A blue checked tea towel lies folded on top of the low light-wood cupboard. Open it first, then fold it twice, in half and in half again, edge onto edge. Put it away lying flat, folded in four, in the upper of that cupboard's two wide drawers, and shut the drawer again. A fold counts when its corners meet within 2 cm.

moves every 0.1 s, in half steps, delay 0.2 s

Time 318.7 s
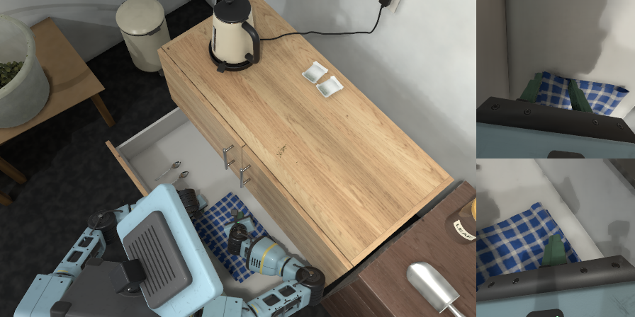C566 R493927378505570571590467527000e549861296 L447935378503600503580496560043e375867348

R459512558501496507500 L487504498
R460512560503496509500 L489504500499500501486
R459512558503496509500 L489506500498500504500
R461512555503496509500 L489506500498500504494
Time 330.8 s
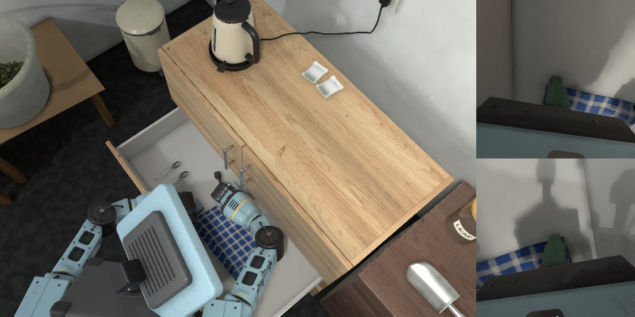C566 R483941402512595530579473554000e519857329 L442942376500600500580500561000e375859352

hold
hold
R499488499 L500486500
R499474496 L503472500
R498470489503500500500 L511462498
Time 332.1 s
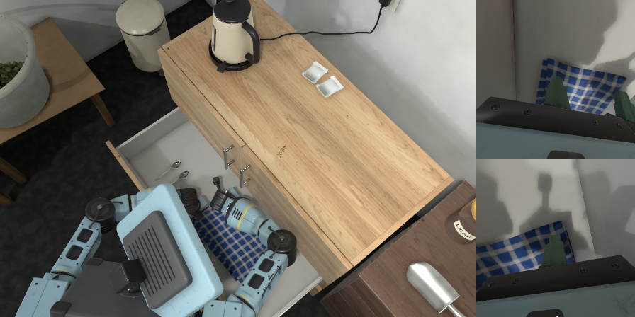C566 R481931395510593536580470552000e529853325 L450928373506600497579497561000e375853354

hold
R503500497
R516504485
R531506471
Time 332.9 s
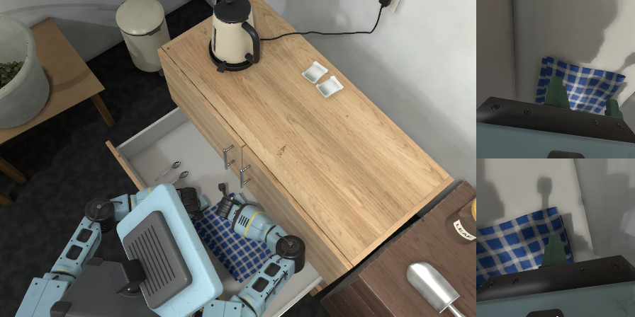C566 R489932388511592537580470552000e535853320 L450928373507600496579497561000e375853354

R532520473
R522524482
R514526489
R510522493
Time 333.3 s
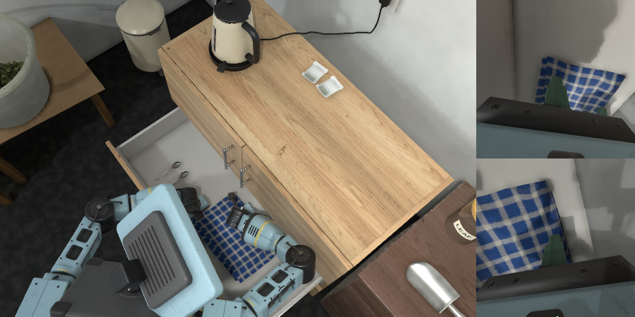C566 R496935381511592537580470552000e543853312 L450928373507600496579497561000e375853354

R510514493
R507504493
R506500492
R506500492
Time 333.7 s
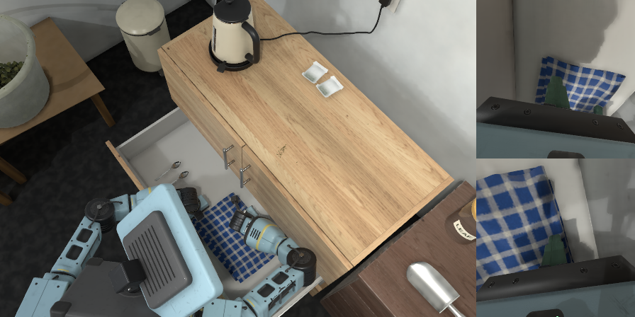C566 R499940378511592537580470552000e543854310 L450928373507600496579497561000e375853354

R507500493
R507500493
R506500492
R506500492
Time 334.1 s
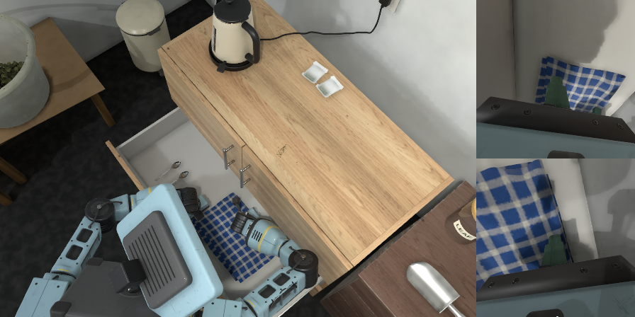C566 R501940377511592537580470552000e545854309 L450928373507600496579497561000e375853354

hold
hold
hold
R500502500
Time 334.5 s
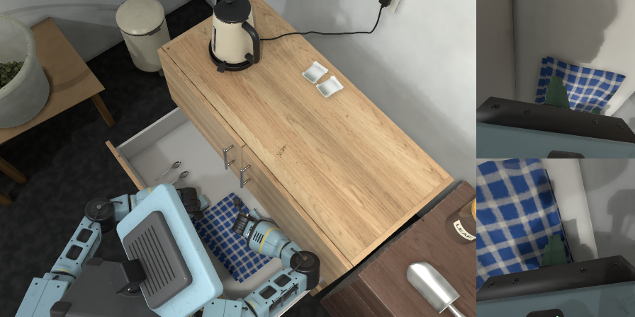C566 R502940375510592537580470552000e546854307 L450928373507600496579497561000e375853354

R500504500
R503504497
R504502496
R506500495
R504500493
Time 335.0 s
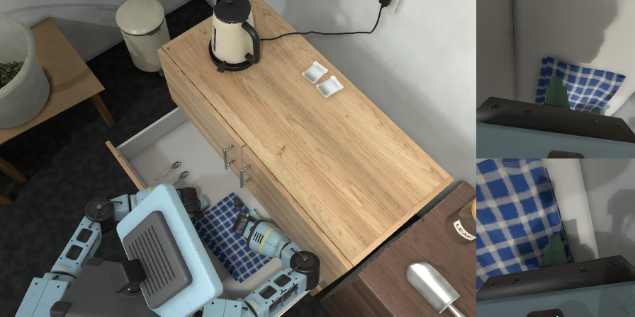C566 R502940375511592537580470552000e546854307 L450928373507600496579497561000e375853354

R504500493
R506500495
hold
hold
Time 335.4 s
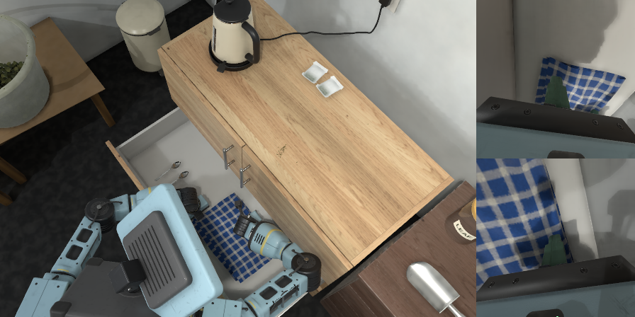C566 R503940374511592537580470552000e547854306 L450928373507600496579497561000e375853354

R499502499
hold
R500500500
R500496500
R500482497
R497468491e511478498
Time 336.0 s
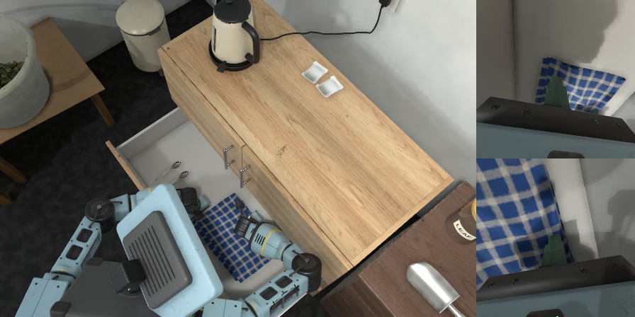C566 R503941373510592537580470552000e547854306 L450928373507600496579497561000e375853354

R497460476506500500500
R494458459511502500500
R495456447513502502500
R493456446513502502500
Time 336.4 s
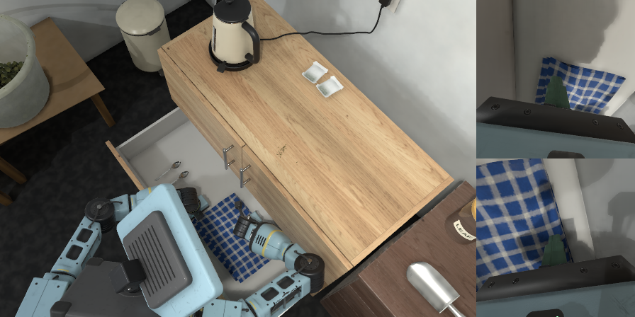C566 R503935371510592539580469551000e550850304 L450928373507600496579497561000e375853354

R496466455511502500500
R498480472
R499492487
R500498497500500500500
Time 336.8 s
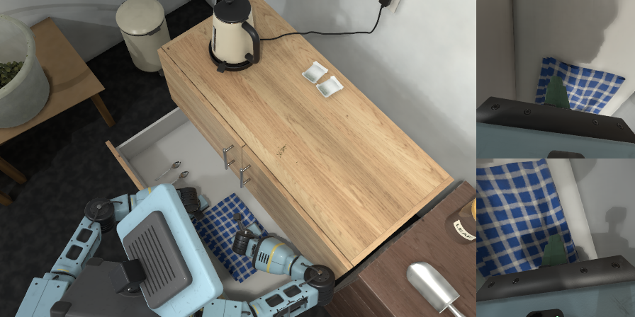C566 R501925360510588547581465547000e556848294 L450927373507600496579497561000e375853355

hold
hold
L499518501501500504500
L497536503505500509500e522506491
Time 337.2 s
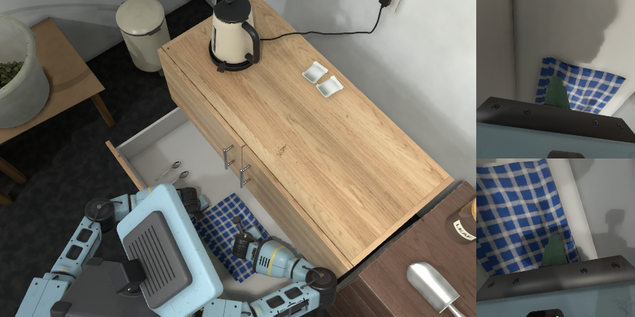C566 R501924358510587548581465547000e556847293 L450928373507600496579497561000e375853354

L496542504505500509500
L497538506504498507500
L497534503503498506500
L500526500
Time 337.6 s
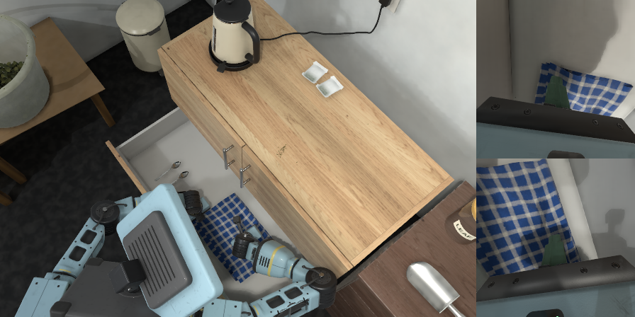C566 R501924358510587548581465547000e556847293 L449935374501600499579499561000e379855353

L499520501
L499518501
L499512499
L499504496
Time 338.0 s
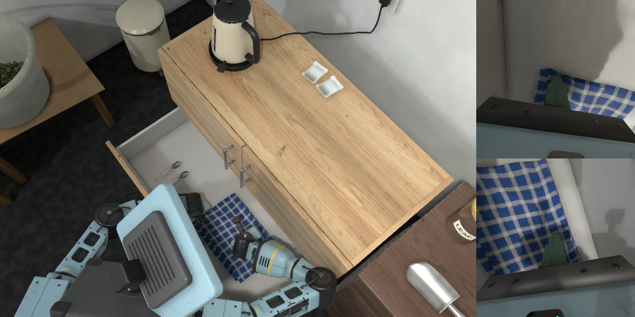C566 R501924358510587548581465547000e556847293 L449940374499600500579501561000e382858351

L496500496
L496500496
L496500496
L496500496
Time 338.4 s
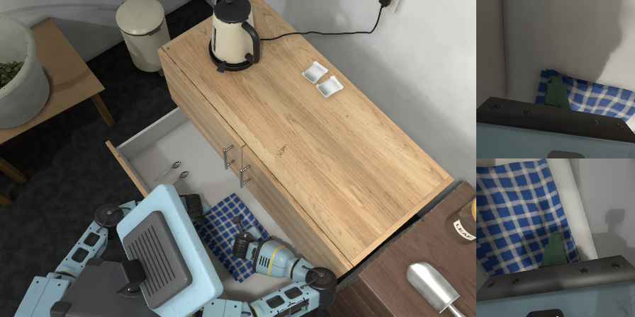C566 R501924358510587548581465547000e556847293 L448941374499600500579500561000e381859350

L497500497
hold
hold
L500502500
hold
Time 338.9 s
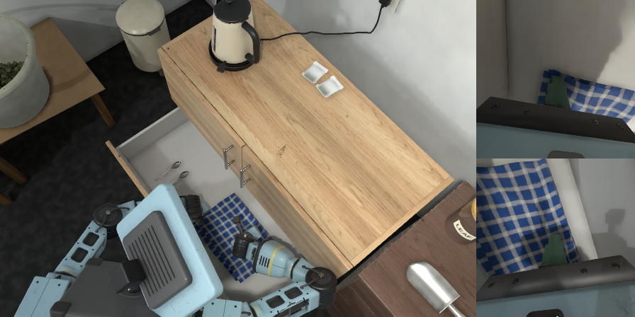C566 R501924358510587548581465547000e556847293 L448941373500600500579500561000e380859351

L499502499
L497502497
L496502496
L496500496
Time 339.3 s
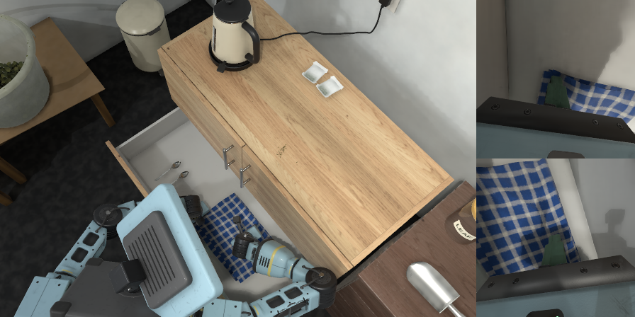C566 R501924358510587548581465547000e556847293 L448942373500600500579500561000e380859351

L496500496
L496500496
hold
hold
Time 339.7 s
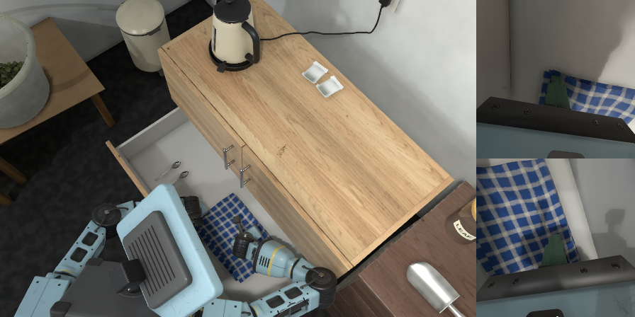C566 R501924358510587548581465547000e556847293 L447942372500600500579500561000e379859351

hold
L500486500500502500500
L500472500500502497500
L503456503502502493500
L506450503502500490500e475470518
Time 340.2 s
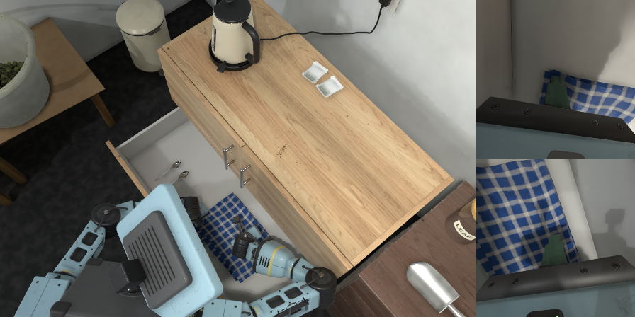C566 R501925358510587548581465547000e556847293 L447941371500600500579500561000e378859352

L507454502502500490500
L506464500500500492500
L503480500
hold
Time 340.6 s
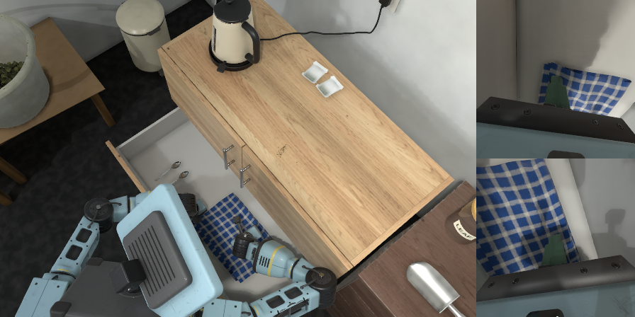C566 R501924358510587548581465547000e556847293 L448931372506600502580494560000e373853355

hold
hold
R496492501507502502500 L497478506503500500500
R490482504516504502500 L491452511506500497500
R489472505520504503500 L484432518507500496500
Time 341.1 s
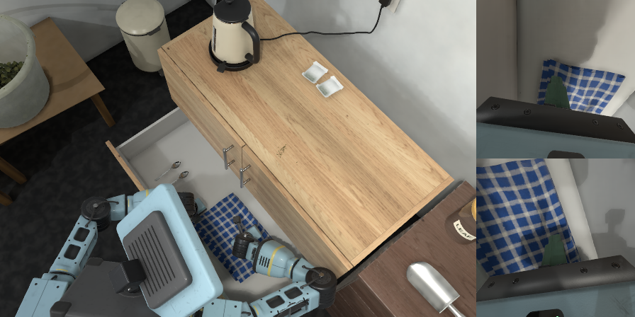C566 R501924358510587548581465547000e556847293 L448928372508600501579493560000e372852355

R487466507523504504500 L478424518509500495500
R484464507525506504500 L468416516512500489500e439452516
R484464507527508505500 L456416511515498483500e416452513
R486466505528508507500 L445418505516498479500e399460504
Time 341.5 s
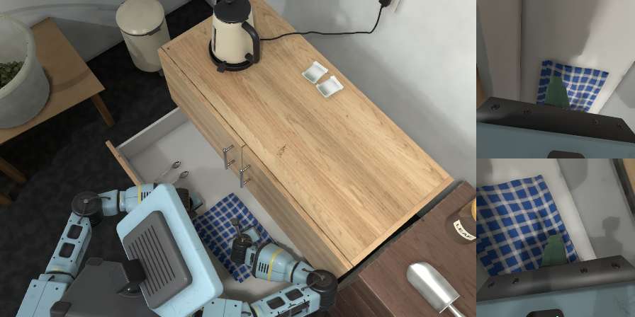C566 R499919359510580559583461539000e557848291 L445915375511599507579487560000e365845358

R487466507530510505500 L439422499519500477500e388468492
R487464507528510504500 L431432494521500475500
R486462505527510505500 L427444489519500474500
R489462505525510506500 L421462481521500472500
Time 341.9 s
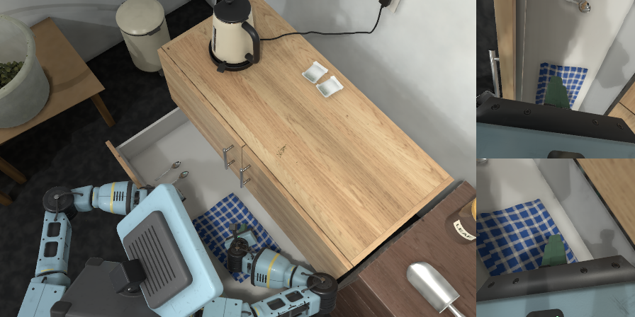C566 R496911360511567573587458525000e557850289 L434897376525595520575468557000e344836359

R487460507524510505500 L420478473522502471500
R489460505524510505500 L423494468522502471500
R489460505524510505500 L430508467521500472500
R490460504521510505500 L445524464522500471500
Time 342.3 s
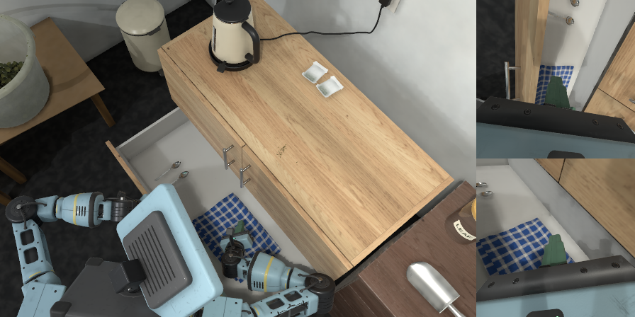C566 R493903362515552584590458510000e555854290 L417887372545583534566444550000e316837349

R489460505520510506500 L460538463522500471500
R490464504518510505500e490510518 L477548464521500472500
R493468504517510506500e490508518 L490552466519500474500
R493470504515508505500 L509560469518500478500
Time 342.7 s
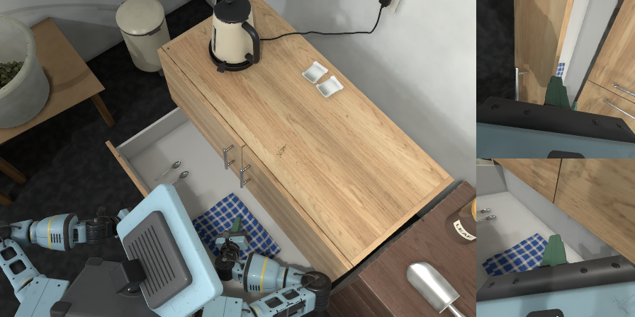C566 R491894363520539590592462496000e553857292 L404892365561564546551424539000e296846330

R494472503511508503500 L526564473515500483500
R496478504508506503500 L537556481510500488500e527568485
R496482504508504503500 L538542491507500490500
R496486504 L538524503
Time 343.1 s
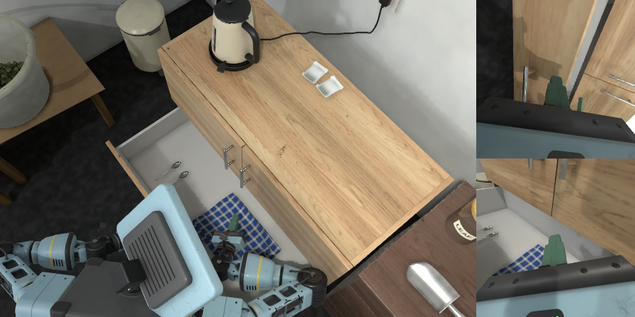C566 R489887363524530592593466486000e551859295 L406904358570547553538412529000e293860319

R497490503504500502500 L532510511501500499500
R499494501 L520502509
R500498500
hold
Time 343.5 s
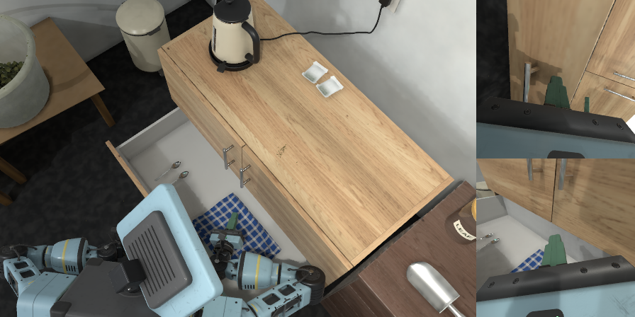C566 R488884364525526593593469483000e550860297 L414911358572542555534409526000e300869320

hold
L507500507
L515500513
L519500515
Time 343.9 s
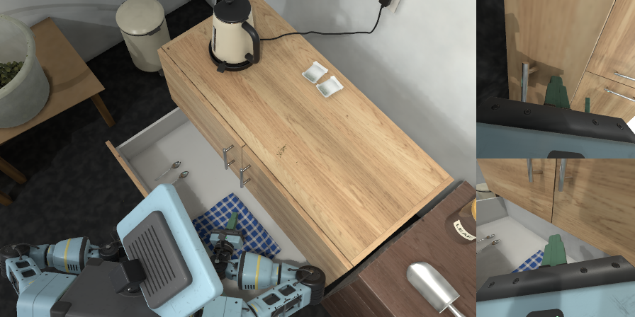C566 R488883364525526593594469483000e550860297 L415911358572542555534409526000e301870320

L519500515
L524500516
L529500522
L544500535
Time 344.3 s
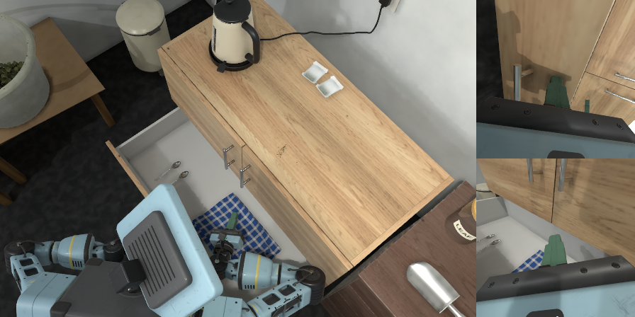C566 R488883364525526593594469483000e550860297 L418911361572543555534409526000e304871323

L557500543
L565500549
L570500555e569506550
L577500559e576502552
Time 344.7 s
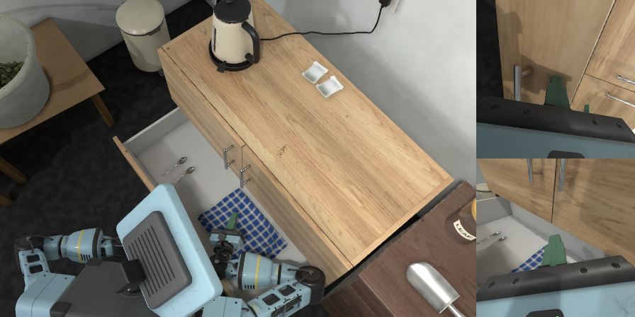C566 R488883364525526593593469483000e550860297 L427911367572543555534410526000e311873329

L583500562e583500548
L584500564e585498544
L584500564e586496540
L583500562e587494534
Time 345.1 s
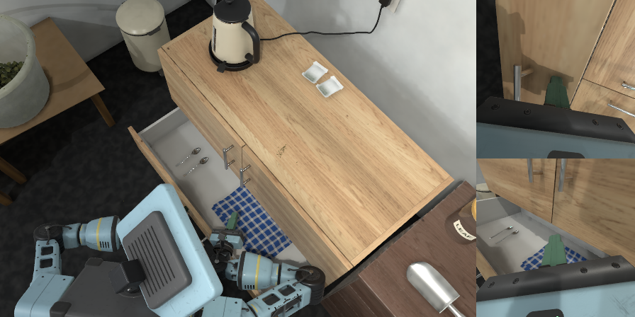C566 R488883364525526593593469483000e550860297 L442911379572543555534410526000e326873338

L582500561e588490530
L579500558e587488525
L576500555e587486520
L572500550e583484515
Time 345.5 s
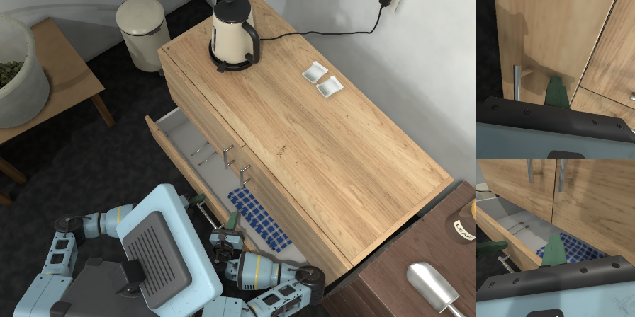C566 R488883364525526593593469483000e550860297 L459911392572543555534410526000e344872346

L565500546
L558500539
L550500533
L540502525
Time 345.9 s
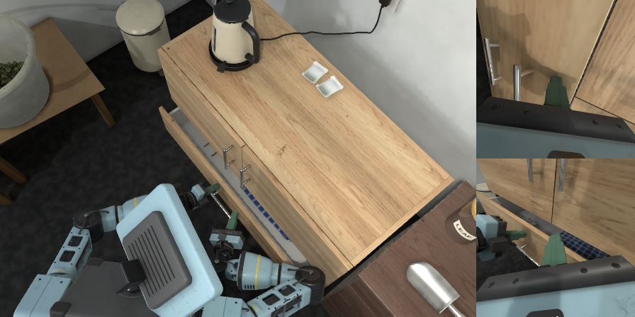C566 R488883364525526593593469483000e550860297 L472911403572543555534410526000e361868349

L532502519
L525502512
L521500511
L517500506
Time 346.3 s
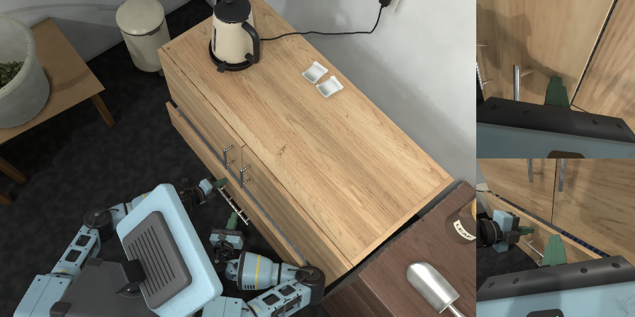C566 R488883364525526593593469483000e550860297 L479911408572542555534409526000e371866349

hold
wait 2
L514500503
L517500506
L518502508
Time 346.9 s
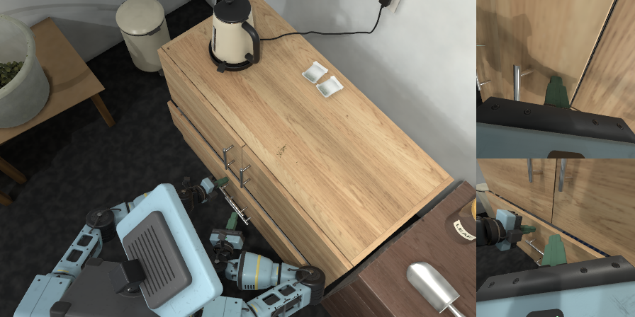C566 R488883364525526593594469483000e550860297 L480911409572543555534409526000e373865349

L518502508
L518502508
L517502506
L517502506
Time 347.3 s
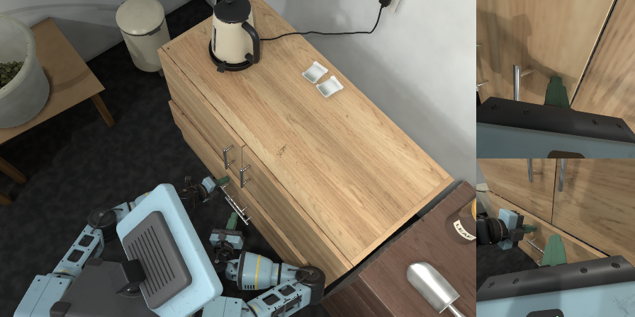C566 R488883364525526593593469483000e550860297 L481911410572542555534409526000e375865349

L517502506
L518502508
L518502508
L517502506
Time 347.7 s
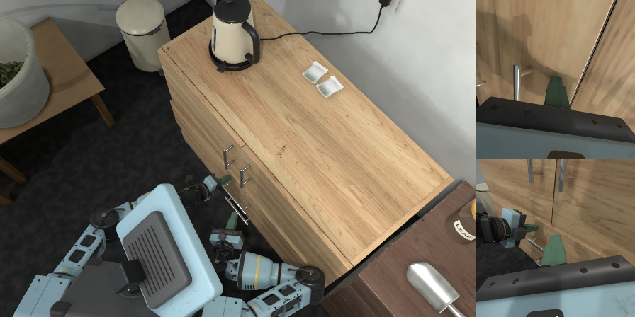C566 R488883364525526593594469483000e550860297 L483911411572542555533409526000e378864349

L517502506
L517502506
L517502506
L517502506
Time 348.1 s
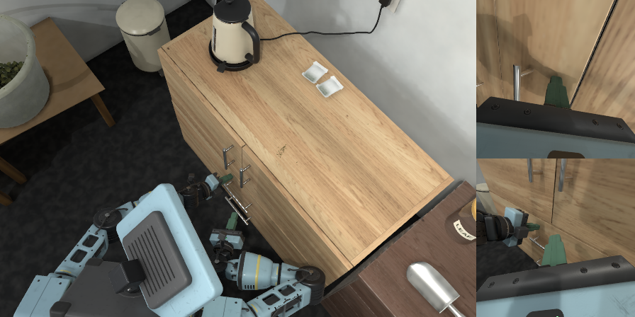C566 R488883364525526593594469483000e550860297 L485911412572542555533409526000e380863348

L520500509
L501502499
hold
L503502500
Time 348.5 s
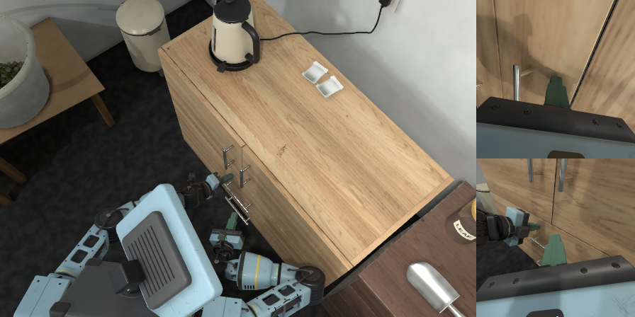C566 R488883364525526593593469483000e550860297 L485911413572542555534409526000e381863348

hold
L503498500
hold
R500500500500500500514 L496498493
R500500500500500500509 L482496481
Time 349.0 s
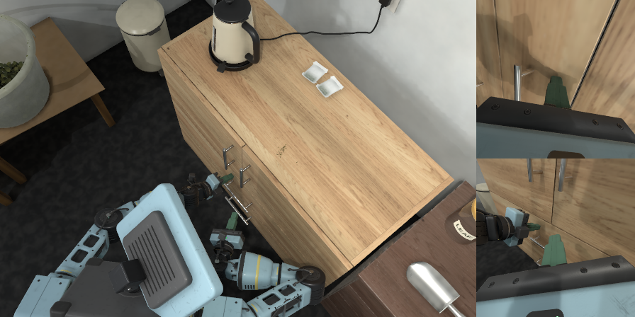C566 R488883364525526593594469483000e550860296 L485911412572542555534409526000e381863348

R500500500500500500509 L463496472
L453492467
R500500500500500500512 L449488466500500500514
L446484466
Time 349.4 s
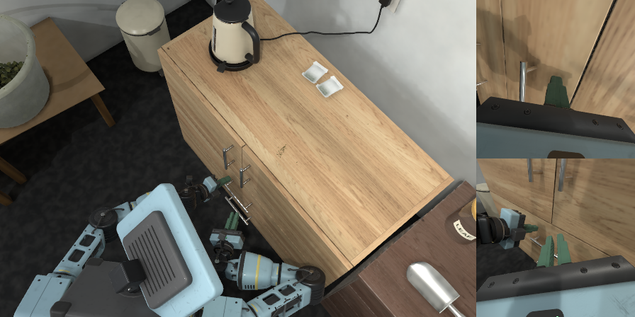C566 R488883364525526593594469483013e550860297 L481910409572542555534409526000e374865349

R500500500500500500509 L444480467500500500531
L442476470
R500500500500500500508 L439474470501502499524
L437472471
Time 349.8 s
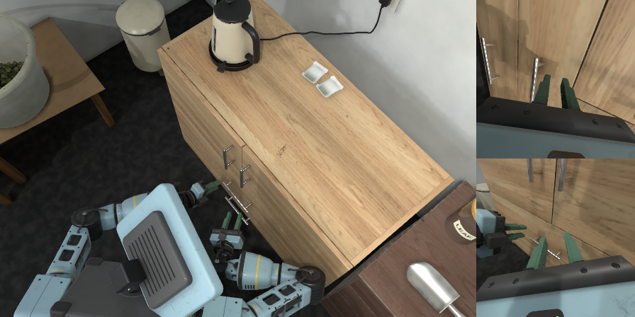C566 R488883364525526593594469483034e550860296 L469907401572543555534409526028e358867350

R500500500500500500509 L441474473500500500519
L448476477
R500500500500500500508 L460482480500500500504
L475490488
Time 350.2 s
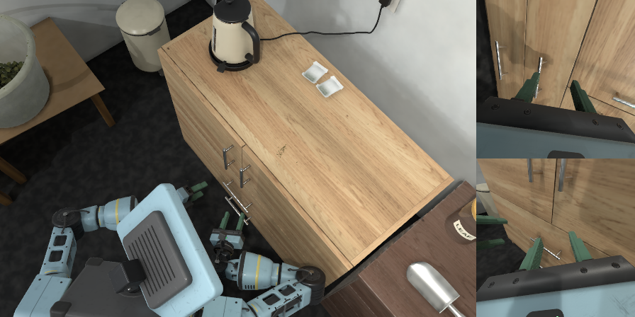C566 R488883364525526593594469483051e550859296 L456901395572542555534409525066e342865350

L489496494
L494498500
hold
L500500500
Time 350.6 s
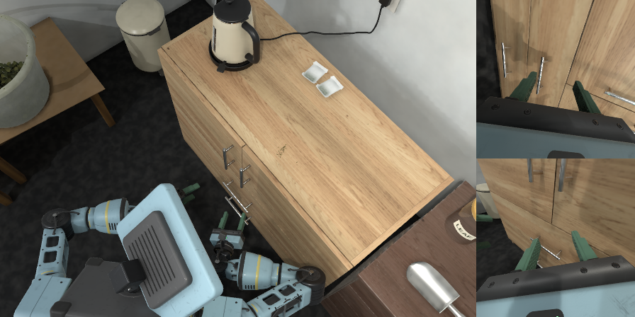C566 R488883364525526593594469483059e550859296 L450898392572542555534409525070e335864349

hold
hold
hold
hold
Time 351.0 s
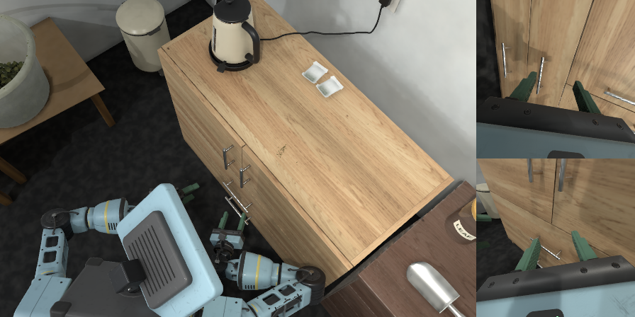C566 R488883364525526593594469483059e550859296 L449898392572542555534409525070e335864348

hold
hold
hold
hold
